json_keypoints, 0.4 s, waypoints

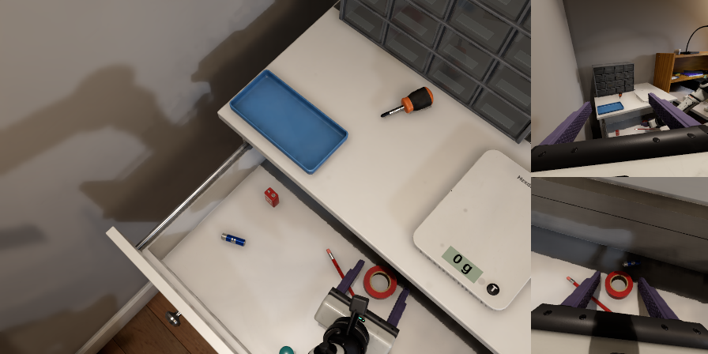R 431 -593 28, 62 -44 -65, -58 -82 0, 84. L 401 -77 529, 46 -87 -17, -87 -48 10, 128. Camera 251 -444 1019, 38 6 -92, -1 -100 -7
{"right": {"points": [356.6, -541.0, 106.9, 460.7, -550.8, 28.2, 400.6, -636.2, 28.6]}, "left": {"points": [346.3, 28.1, 549.5, 336.8, -111.9, 536.0, 466.0, -41.1, 521.7]}}

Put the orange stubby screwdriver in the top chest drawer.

{"right": {"points": [340.5, -484.7, 248.3, 444.0, -494.9, 168.9, 383.1, -579.8, 169.2]}, "left": {"points": [345.9, 28.5, 549.7, 336.4, -111.5, 536.2, 465.6, -40.7, 522.0]}}
